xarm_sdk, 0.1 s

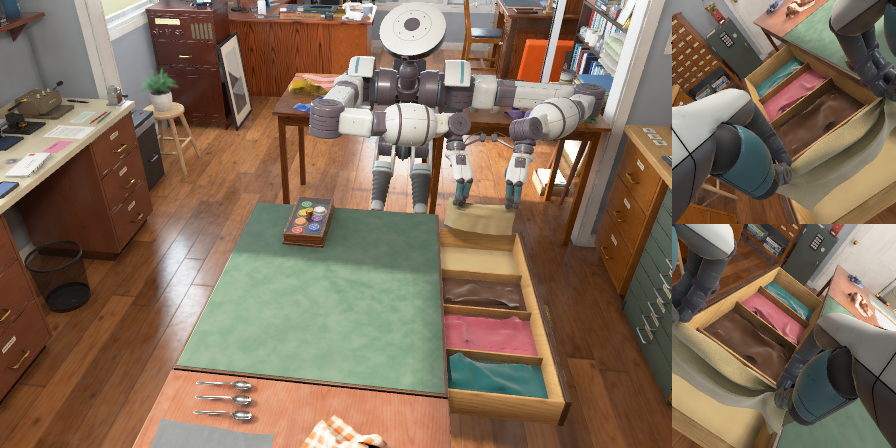R 603 211 920, 3 0 -100, 99 12 3, 0, tips 22 53 151, 25 71 154, 6 66 152. L 598 378 920, 4 0 -100, -99 10 -4, 0, tips 20 -54 151, 25 -70 154, 5 -65 153. Base. Camera 2216 18 1849, -83 -12 -55, -15 99 0
right.set_servo_cartesian([602.7, 211.1, 919.8, 178.1, 0.4, 97.0])
right.set_gripper_position(0)
right.move_thumb(22.2, 52.8, 150.7)
right.move_index(25.2, 70.9, 154.1)
right.move_middle(6.3, 65.6, 152.0)
left.set_servo_cartesian([598.2, 377.7, 920.4, -177.9, 0.3, -95.6])
left.set_gripper_position(0)
left.move_thumb(19.6, -53.8, 150.8)
left.move_index(25.1, -69.9, 154.0)
left.move_middle(5.0, -65.3, 153.1)
base.move(0.0, 0.0, 0.0)

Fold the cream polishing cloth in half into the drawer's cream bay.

right.set_servo_cartesian([599.5, 210.0, 888.7, 178.1, 0.4, 97.1])
right.move_thumb(25.7, 81.8, 136.5)
right.move_index(29.3, 45.7, 143.1)
right.move_middle(6.6, 58.9, 148.1)
left.set_servo_cartesian([594.6, 378.8, 890.0, -177.8, 0.4, -95.1])
left.move_thumb(25.5, -84.0, 135.7)
left.move_index(28.9, -46.3, 143.8)
left.move_middle(6.3, -55.8, 148.1)
base.move(0.1, 0.0, 0.0)
